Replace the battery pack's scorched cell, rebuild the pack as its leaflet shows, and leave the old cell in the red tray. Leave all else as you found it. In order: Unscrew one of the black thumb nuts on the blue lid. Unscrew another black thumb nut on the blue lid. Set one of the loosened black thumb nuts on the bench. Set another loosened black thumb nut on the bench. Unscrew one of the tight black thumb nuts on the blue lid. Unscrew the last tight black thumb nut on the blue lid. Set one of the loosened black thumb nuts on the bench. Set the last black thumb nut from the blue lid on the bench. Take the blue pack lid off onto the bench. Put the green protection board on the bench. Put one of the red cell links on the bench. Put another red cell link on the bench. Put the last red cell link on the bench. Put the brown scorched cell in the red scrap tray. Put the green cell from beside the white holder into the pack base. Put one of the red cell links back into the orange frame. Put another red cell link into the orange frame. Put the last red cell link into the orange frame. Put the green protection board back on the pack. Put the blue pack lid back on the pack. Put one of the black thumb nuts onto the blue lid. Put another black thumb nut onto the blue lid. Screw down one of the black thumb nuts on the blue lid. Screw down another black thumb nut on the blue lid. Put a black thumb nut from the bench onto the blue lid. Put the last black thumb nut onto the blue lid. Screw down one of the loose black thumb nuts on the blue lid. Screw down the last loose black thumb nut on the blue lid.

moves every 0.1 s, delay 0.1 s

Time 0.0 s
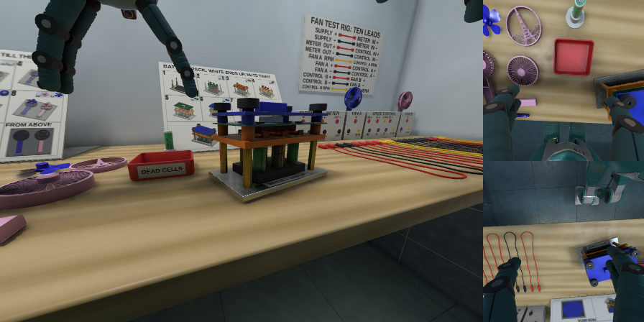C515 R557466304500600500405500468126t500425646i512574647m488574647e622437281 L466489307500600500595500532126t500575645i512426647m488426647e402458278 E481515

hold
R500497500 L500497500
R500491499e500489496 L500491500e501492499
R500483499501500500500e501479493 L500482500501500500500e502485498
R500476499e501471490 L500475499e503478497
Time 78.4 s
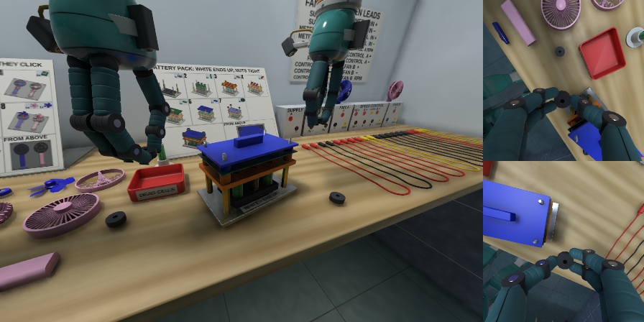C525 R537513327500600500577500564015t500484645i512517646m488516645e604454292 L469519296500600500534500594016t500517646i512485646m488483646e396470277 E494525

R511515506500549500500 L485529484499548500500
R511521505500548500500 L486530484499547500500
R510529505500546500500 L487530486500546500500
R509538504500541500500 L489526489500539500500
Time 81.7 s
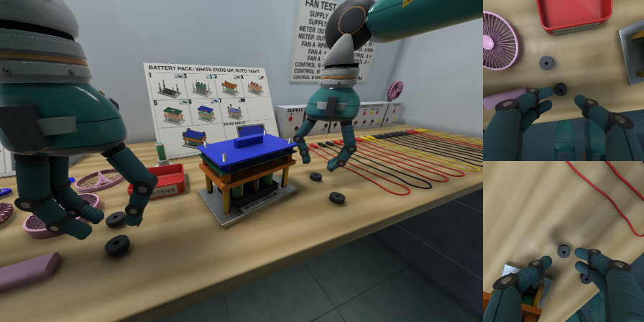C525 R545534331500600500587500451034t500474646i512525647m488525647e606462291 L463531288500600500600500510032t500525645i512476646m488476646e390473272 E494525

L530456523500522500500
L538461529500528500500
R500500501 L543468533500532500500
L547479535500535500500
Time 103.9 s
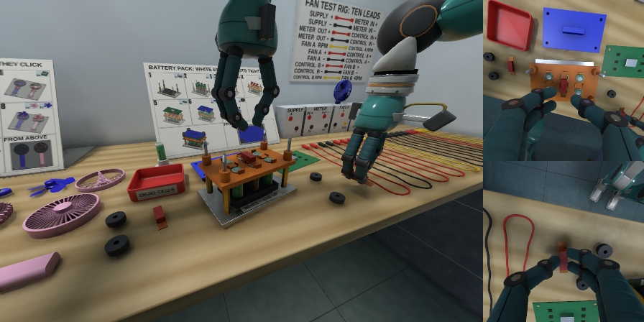C525 R562539322500600500417500445008t500487645i512512647m488512647e619458280 L504512318500600500583500556020t500519645i512482647m488482647e435464292 E494525

R500507499 L500511501
R500512499 L501521501
R499514500 L502527501
R499511501t500507498i500494498m500494498 L502528500
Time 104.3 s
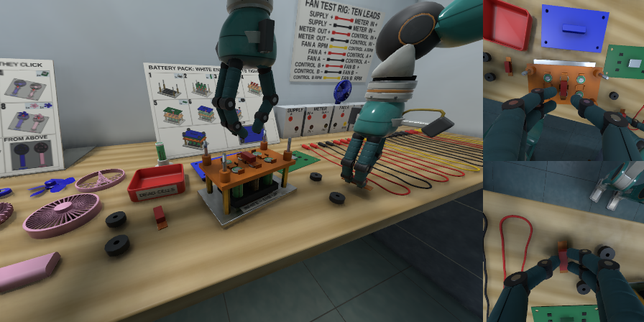C525 R562543321500600500417500445008t500487645i512512647m488512647e619460280 L505518318500600500583500556020t500519645i512482647m488482647e435468292 E494525

R500506501t500502500i500498500m500498500 L501525499
R500502500t500499500i500501500m500501500 L501518499t500495500i500505500m500505500
Rt500498500i500503500m500503500 L501508500500500500500
Rt500497499i500504499m500504499 Lt500495500i500505500m500505500
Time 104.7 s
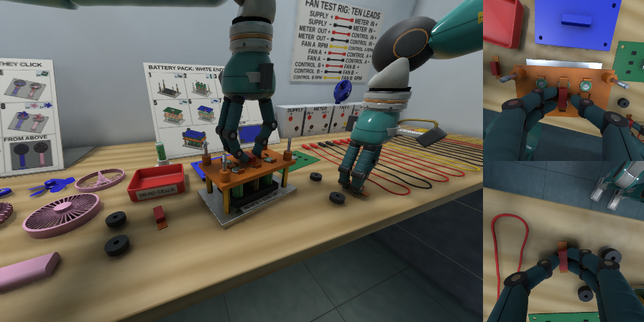C525 R562545322500600500417500445011t500485646i512513647m488513647e618461281 L505527318500600500583500556016t500517645i512484647m488484647e435472292 E494525

Rt500496500i500504500m500504500 Lt500495500i500505500m500506500
R500496500t500497500i500504500m500504500 Lt500498499i500501499m500502499
R500483501 Lt500495498i500505498m500505498
R498470501500499500500t500495500i500506500m500506500 L499497500t500490495i500508496m500508496
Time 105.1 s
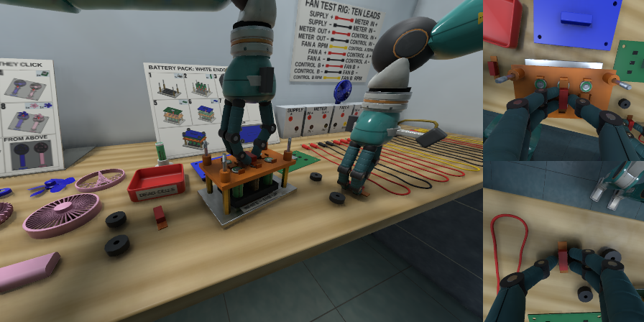C525 R562544321500600500417500445019t500482645i512517647m488518647e619459280 L505527318500600500583500556011t500515646i512486647m488487647e435472292 E494525

R492461500500494500500t500487500i500513500m500513500 L499486499t500488495i500509497m500509497
R482456498500486500500t500479500i500521500m500521500 L498475499m500509497
R468453497500476500500t500474500i500526500m500525500e487482510 L498468499
R456455496500467500500t500473500i500527500m500527500e476484519 L496470495
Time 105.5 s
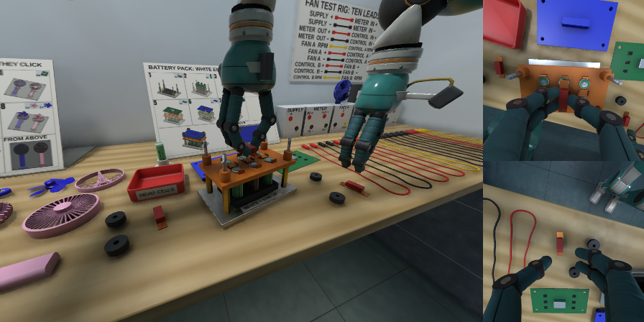C525 R556527321500600500426500433050t500466646i512533647m488533647e616453282 L504519318500600500583500556008t500513645i512487646m488488647e434468292 E494525

R447463496500459500500t500476500i500524500m500524500e468490525 L491479488
R442475495500454500500e459495529 L483490479
R440488496500451500500i500508499m500508499e455499529 L474497467
R439495496500450500500 L467500458
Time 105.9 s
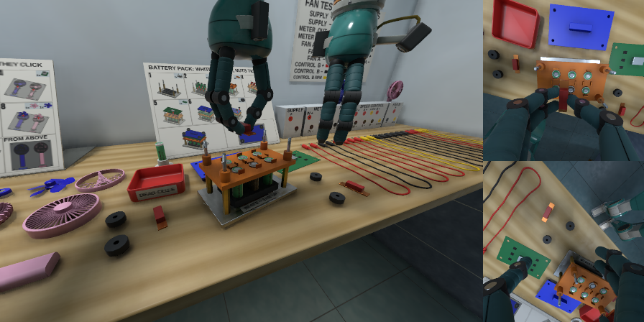C525 R533513319500600500480500402103t500439646i512559647m488559647e600450293 L499512311500600500583500556008t500513645i512487646m488488647e425465291 E494525

R442500497500453500500 L463505454
R449500498500458500500 L464513456499501500500
R463500498500468500500 L471528463
R476500498500479500500 L478541472
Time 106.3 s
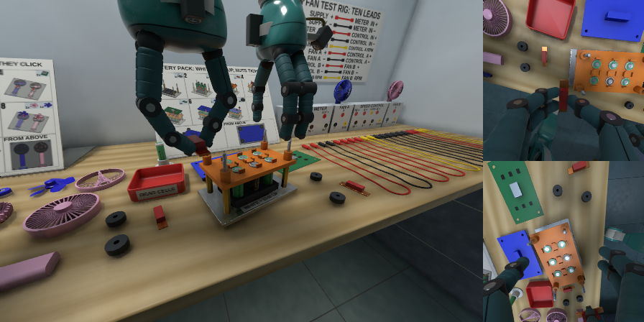C525 R510512318500600499544499410106t500438646i512561646m488561646e581452301 L484516292501600501583499555008t500513645i512487646m488488647e409470285 E494525

R489500500501490501500 L485548483
L490547492
L496535496
L499523497
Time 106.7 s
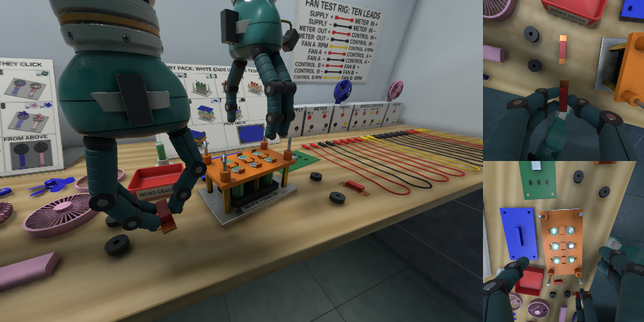C525 R505512318500600500556500417106t500438646i512561646m488561646e579452302 L478535286500600500583500555008t500513645i512487646m488488647e403481280 E494525

L500511498
hold
hold
R500512500 L500506500
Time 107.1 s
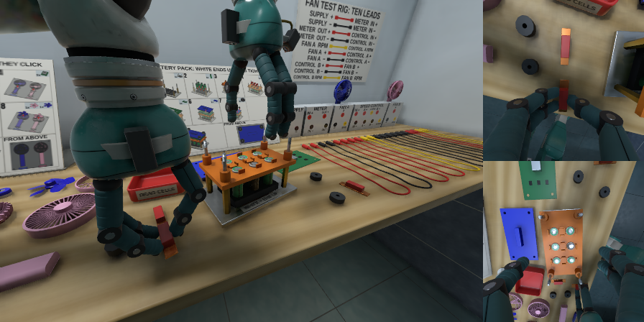C525 R505512318499600500556501417106t500438646i512561646m488561646e579452302 L478539285500600500583500555008t500513645i512487646m488488647e403482280 E494525

R500525500 L500512501t500483492i500515494m500515494
R499533499 L499514501t500473485i500522489m500523489
R499533499500500500500 L499511500t500479489i500518492m500518492
R500531499 L499507499t500493497i500506498m500506498
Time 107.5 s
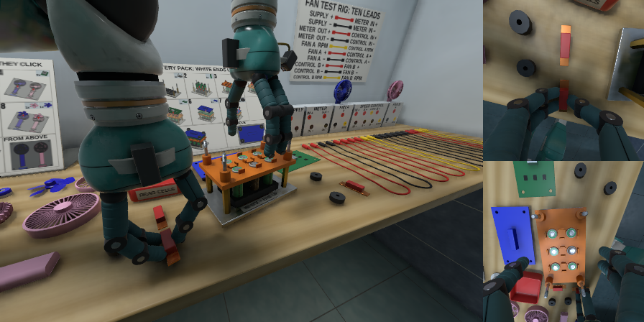C525 R505523318500600500556500417106t500438646i512561646m488561646e578459303 L478544285500600500583500555007t500512645i512488646m488488646e403485279 E494525

R500524499t500505500i500495500m500495500 L500503500t500501500i500499500m500499500
R499514499500500500500t500512500i500488500m500488500 Lt500503500i500497500m500497500
Ri500488500m500488500 Lt500503500i500496500m500496500
Rt500504500i500495500m500496500 Lt500504500i500496500m500496500
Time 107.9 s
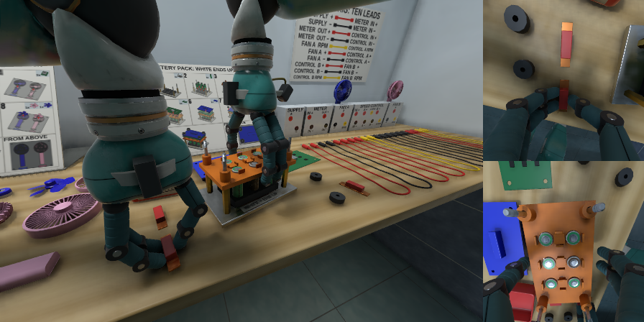C525 R505531317500600500556500417092t500445646i512554646m488553646e578463303 L478545285500600500583500555012t500515645i512486647m488486647e403486279 E494525

Rt500504501i500497501m500496501
Rt500518501i500487501m500486501 Li500498500m500497500
Rt500532497i500476499m500476499 Lt500501500
Rt500533497m500477499 Lt500501500i500499500
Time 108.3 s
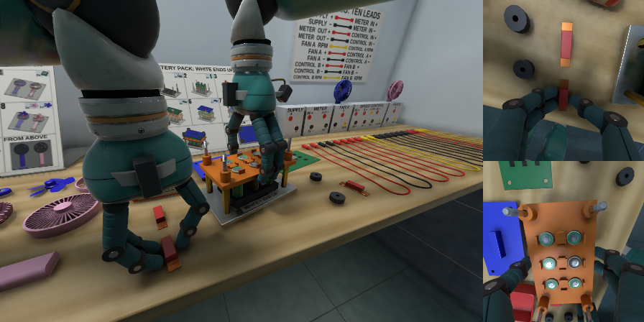C525 R505531317500600500556500417087t500446646i512550647m488550647e578463303 L478545285500600500583500555019t500518645i512482647m488482647e403486279 E494525

Rt500537494i500472497m500472497 L500497500
Rm500471497 L500486501e501488503
R501500500 L500475501
L500473500
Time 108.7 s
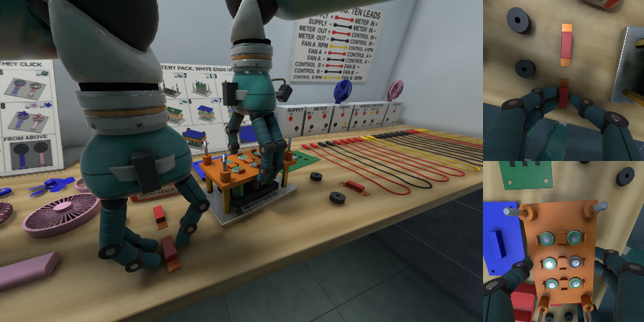C525 R505531318500600500556500417085t500447646i512550647m488550647e578463303 L478541286500600500583500555020t500519645i512482647m488481647e403482280 E494525

L500478498
L500487499
hold
hold
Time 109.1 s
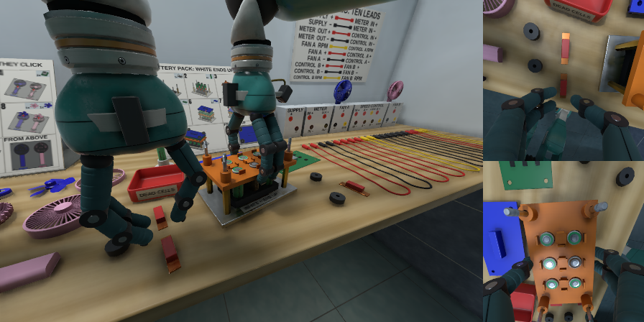C525 R505531318500600500556500417085t500447646i512550647m488550647e578463303 L478534285500600500583500555020t500519645i512482647m488481647e403478280 E494525

hold
R500498500
R500496500
R500494500
R500493500
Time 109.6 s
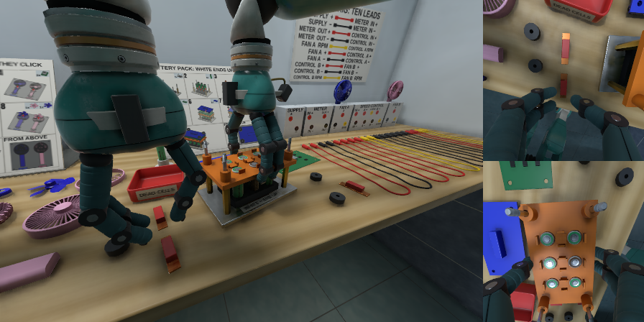C525 R505530318500600500556500417085t500448646i512550647m488550647e578462303 L478534285500600500583500555020t500519645i512482647m488481647e403478280 E494525

R500493500
R500494500
R501494500
R501494500
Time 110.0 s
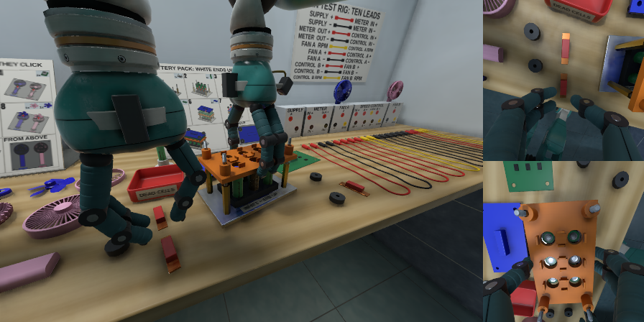C525 R505528318500600500556500417085t500448646i512550647m488550647e578461303 L478534285500600500583500555020t500519645i512482647m488481647e403478280 E494525

R500494500
R500494500
R500494500
R500494500
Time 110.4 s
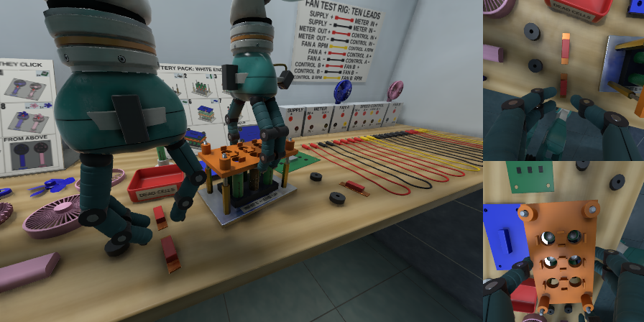C525 R505525318500600500556500417085t500448646i512550647m488550647e578459303 L478534285500600500583500555020t500519645i512482647m488481647e403478280 E494525

R500494500
R500494500
R500494499e499494500
Re499494500
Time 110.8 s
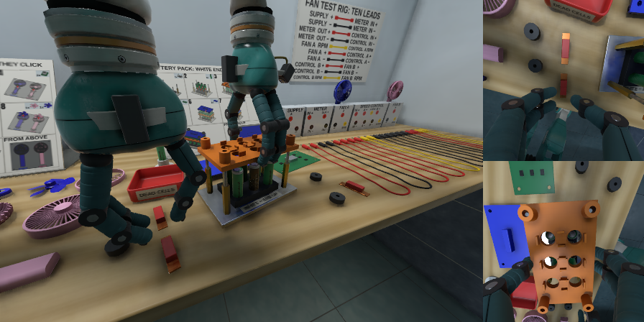C525 R505523318500600500556500417085t500448646i512550647m488550647e578458303 L478534285500600500583500555020t500519645i512482647m488481647e403479280 E494525

hold
L500499500
hold
R500497500
R500490500
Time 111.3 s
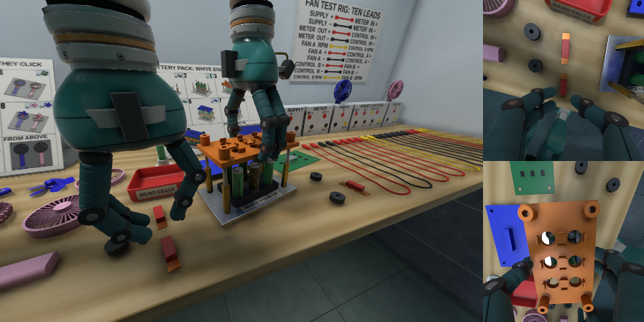C525 R505522318500600500556500417085t500447646i512550647m488550647e578457303 L478533285500600500583500555020t500519645i512482647m488481647e403478281 E494525

R499482500
R500479500
R501479501 L501497501500501500500i500501500m500501500
R503480501 L503485503500504500500t500499500
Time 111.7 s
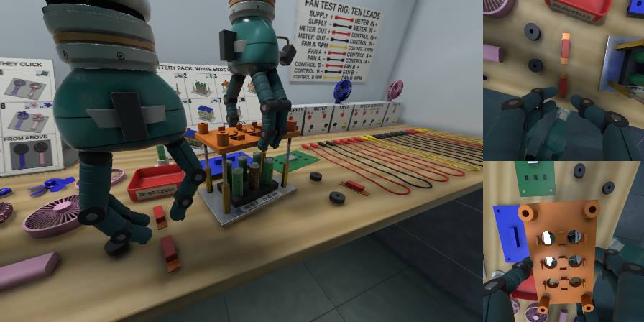C525 R505515318500600500556500417085t500448646i512550647m488550647e578453302 L478533285500600500583500555020t500519645i512482647m488481647e403478281 E494525

R507483500 L506472506500509500500
R520489500 L512460511500518501500
R535496500 L519456517500529501500
R548500500 L527466524500540500500
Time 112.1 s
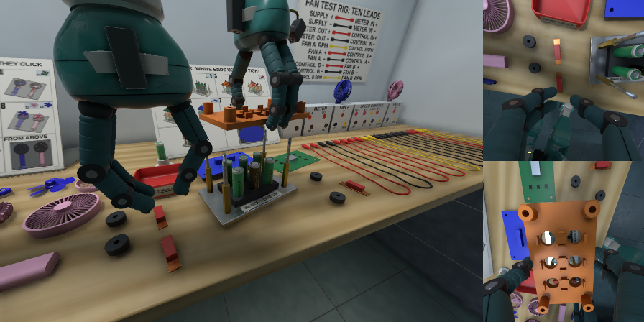C525 R511509318500600500556500417085t500448646i512550647m488550647e586450299 L482520289500600500593500537019t500518645i512483647m488482647e409469285 E494525

R556501500 L531480530500547500500
R559500499 L533492532500550500500
R558500499e547496470 L534498531500550500500
R555500499e541495469 L534500531500549500500
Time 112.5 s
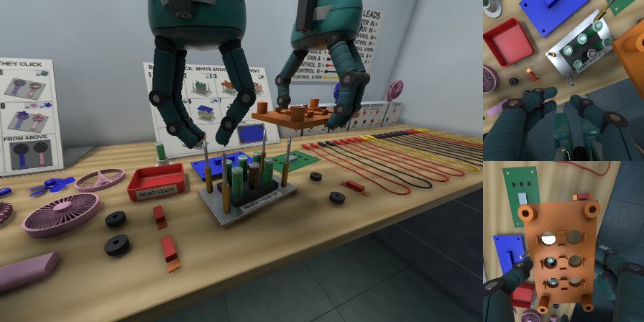C525 R535509317499600500556501417085t500448646i512550647m488550647e607450288 L495512302500600499595500469019t500518645i512483647m488482647e424466290 E494525

R548501500e533497472 L531499529501546499500
R535502500e522497479 L524499523501537499500
R522501500 L515499515501525499500
R510500500 L507499507501512500500
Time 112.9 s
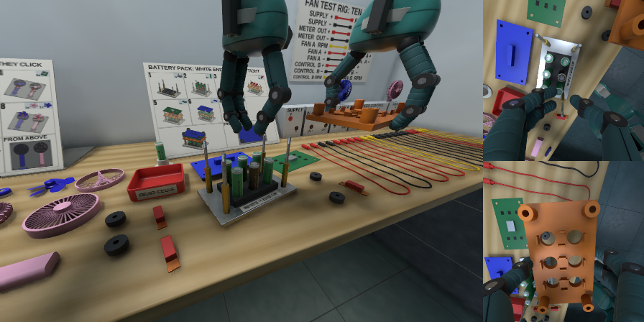C525 R553510317499600500556500417085t500448646i512550647m488550647e618448279 L507512313500600500561500421018t500518645i512483647m488482647e436464292 E494525

hold
hold
L499513501500500499500
L500526501
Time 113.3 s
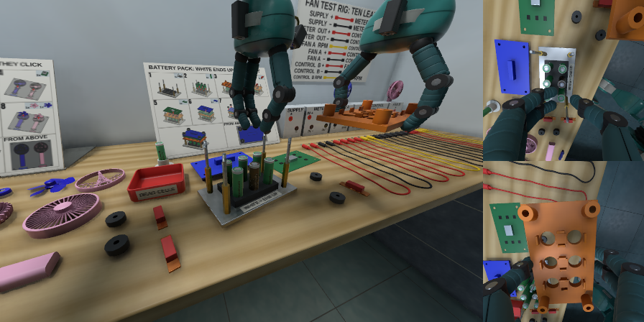C525 R555510317500600500556500417085t500448646i512550647m488550647e618448278 L508512314500600500556500417018t500518645i512483647m488482647e437465292 E494525

L500533500
L501533500
L500531499
L500525499t500497500i500504500m500505500
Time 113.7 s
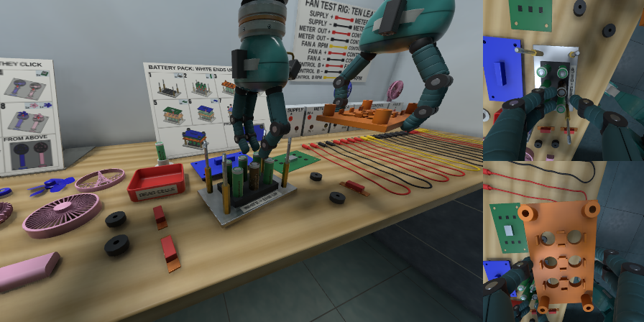C525 R555510317500600500556500417085t500448646i512550647m488550647e618448278 L508526314500600500556500417018t500518645i512483647m488482647e436473292 E494525

L500514499t500496500i500505500
Li500505500m500506500
Lt500496500i500505500m500505500
Lt500498499i500502499m500502499
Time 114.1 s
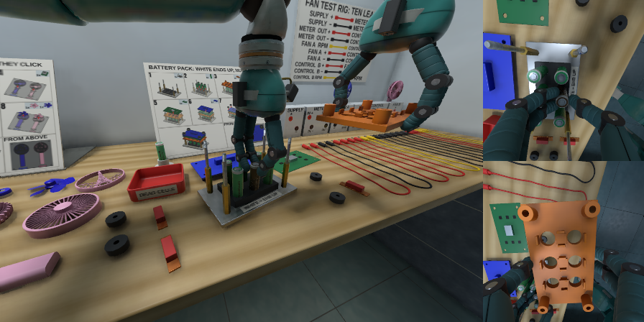C525 R555510317500600500556500417085t500448646i512550647m488550647e618448278 L508531314500600500556500417011t500515645i512487647m488487647e436475292 E494525

Lt500494498i500505498m500505498
Lt500490495i500508496m500508496
Lt500489495
Lt500489496i500509497m500509497
Lm500509497
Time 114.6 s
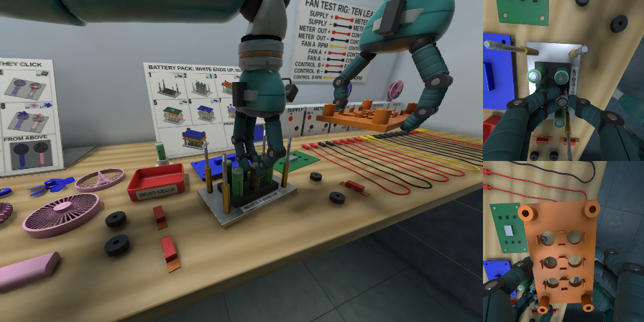C525 R555510317500600500556500417085t500448646i512550647m488550647e618448278 L508531313500600500556500417008t500514645i512488646m488488646e436475292 E494525

L500497500
L500487500
L500476500
L501468500
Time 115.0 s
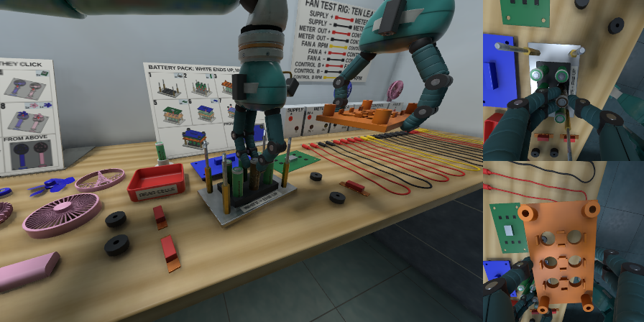C525 R555510317500600500556500417085t500448646i512550647m488550647e618448278 L508526314501600500556500417008t500514645i512488646m488488647e436472292 E494525

L501465501
L501464500
L500465499
L500465500e502476500
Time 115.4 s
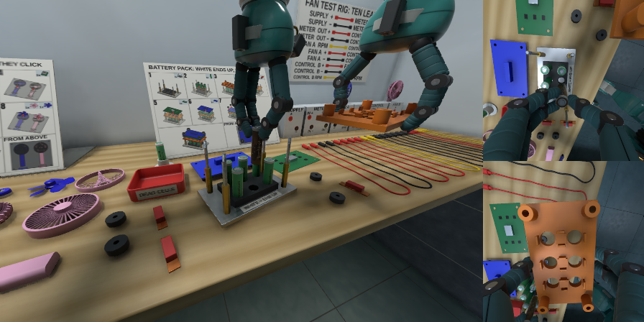C525 R555510317500600500556500417085t500448646i512550647m488550647e618448278 L508511313501600500556500417008t500514645i512488646m488488647e437464292 E494525

L498467501e501470499
L488475503e493476498
L476484506
L462493508
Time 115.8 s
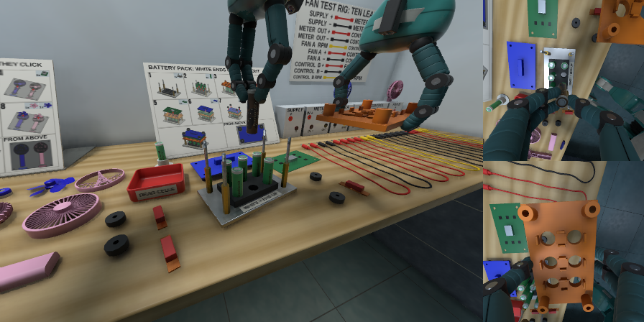C525 R555510317500600500556500417085t500448646i512550647m488550647e618448278 L503500315500600500556500417008t500514645i512488646m488488647e433454292 E494525

L451498509
L443502511
L441505512
L445516513
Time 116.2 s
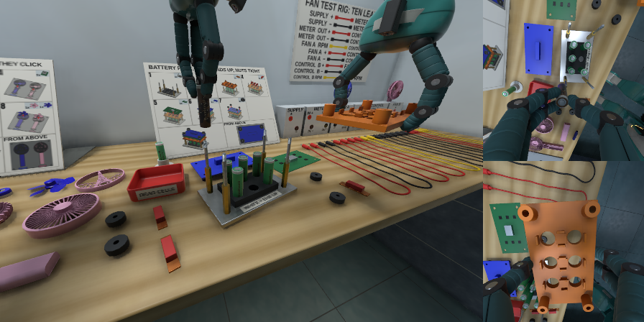C525 R555510317500600500556500417085t500448646i512550647m488550647e618448278 L480500319501600500556500417008t500514645i512488646m488488647e414456287 E494525

L451529512
L459539511
L468540509500500501500
L478532506
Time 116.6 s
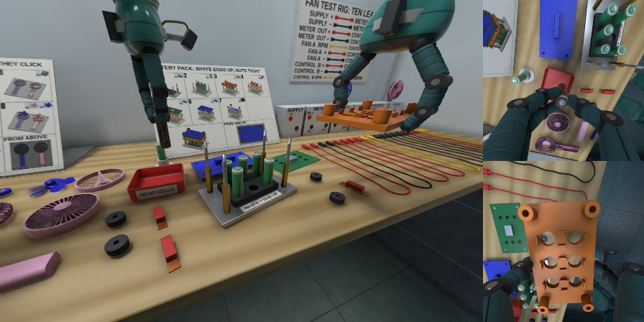C525 R555510317500600500556500417085t500448646i512550647m488550647e619448278 L462515324500600500556500417008t500514645i512488647m488488647e402464281 E494525

L486522504
L493512502
hold
hold
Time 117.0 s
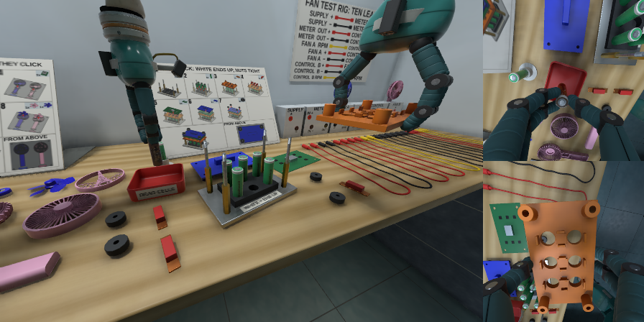C525 R555510317500600500556500417085t500448646i512550647m488550647e618448278 L458521325500600500556500417008t500514645i512488647m488488647e399467280 E494525

hold
L499508499500500499500
L498516497500500498500
L498520497
L500519499500500499500
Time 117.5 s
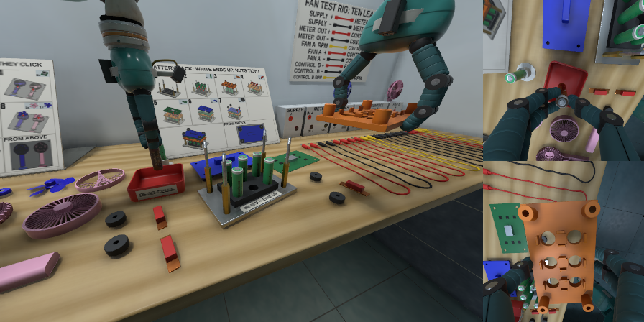C525 R555510317500600500556500417085t500448646i512550647m488550647e618448278 L458525325502600500556499417008t500514645i512488647m488488647e398470278 E494525

L501516499
L500511499t500492497i500507498m500506498
L499505499t500497499i500502499m500502499
Lt500501500i500499500m500499500
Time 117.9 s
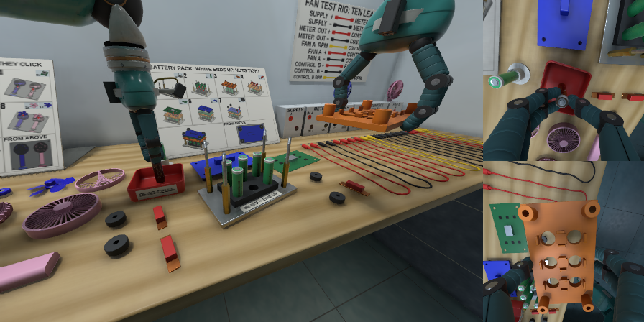C525 R555510317500600500556500417085t500448646i512550647m488550647e618448278 L458532324502600500556499417009t500514645i512488647m488488647e398472278 E494525

Lt500502500i500498500m500498500
Lt500503500i500497500m500497500
Lt500503500
Li500498500m500498500
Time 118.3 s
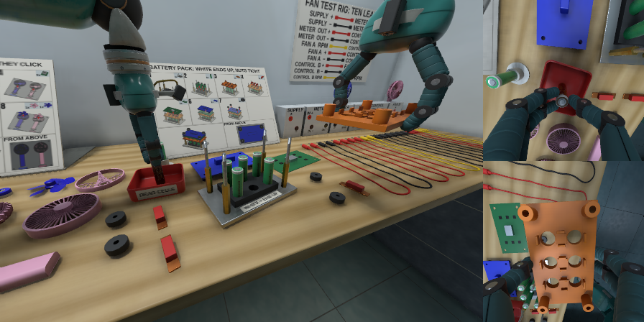C525 R555510317500600500556500417085t500448646i512550647m488550647e618448278 L458532324502600500556499417014t500517645i512485647m488485647e398472278 E494525

Lt500501500i500498500m500498500
hold
hold
L500498500
L500487501500500501500
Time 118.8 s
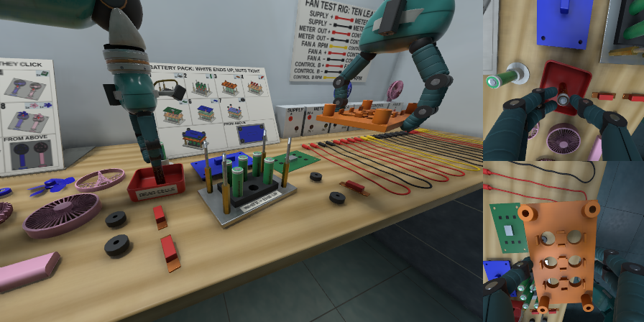C525 R555510317500600500556500417085t500448646i512550647m488550647e618448278 L458531324502600500556499417018t500518645i512483647m488483647e398472278 E494525

L499476504500497502500
L495476515500486502500
L491484527500474501500t500501500
L487490540500462500500
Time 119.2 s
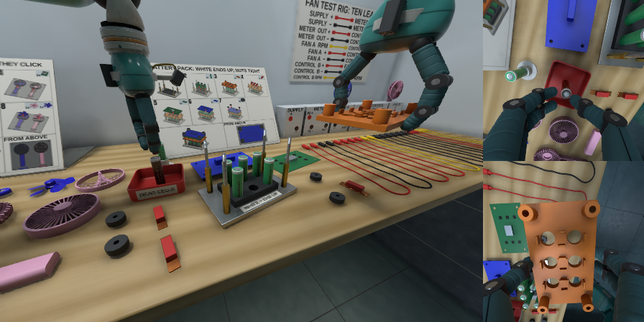C525 R555510317500600500556500417085t500448646i512550647m488550647e618448278 L456523329500600500567500425018t500518645i512483647m488483647e400468280 E494525

L485493546500456500500
L487495538500462500500
L491497526501473500500
L495499513501486501500
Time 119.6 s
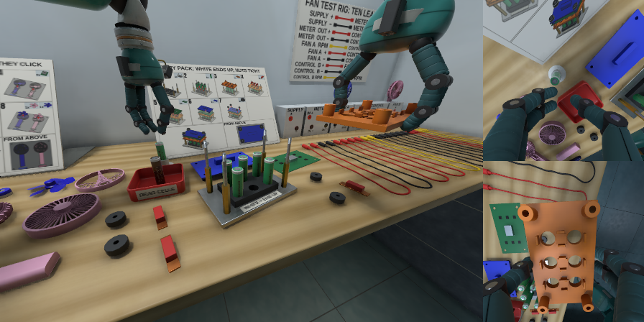C525 R555510317500600500556500417085t500448646i512550647m488550647e618448278 L451520345501600499596499473019t500519645i512483647m488483647e408466284 E494525

hold
hold
L500500500501500500500
hold
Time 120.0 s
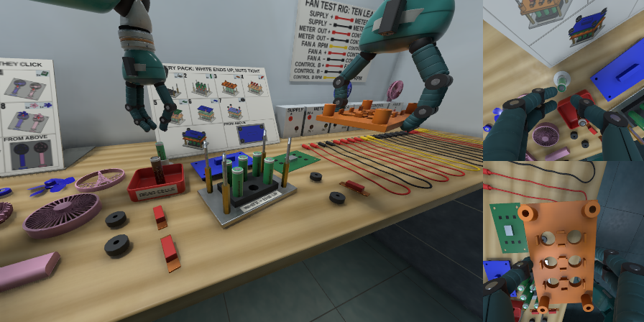C525 R555510317500600500556500417085t500448646i512550647m488550647e618448278 L450520347500600500598500480019t500519645i512483647m488483647e409466285 E494525

hold
L501512502
L502524504
L501529503
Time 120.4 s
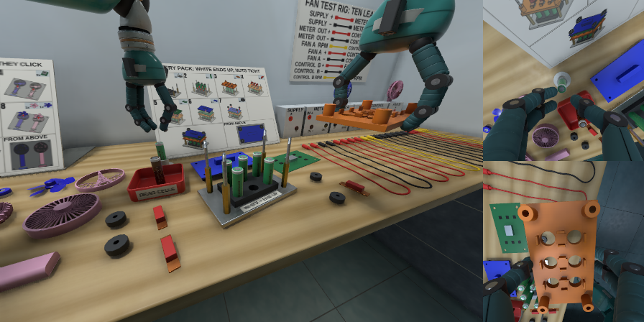C525 R555510317500600500556500417085t500448646i512550647m488550647e618448278 L450524348500600500598500480019t500519645i512483647m488483647e410469285 E494525

L500524502t500496500i500505500m500505500
L500514500t500495500i500506500m500506500
Li500506500m500501500
L500500500t500500501i500506499m500498499
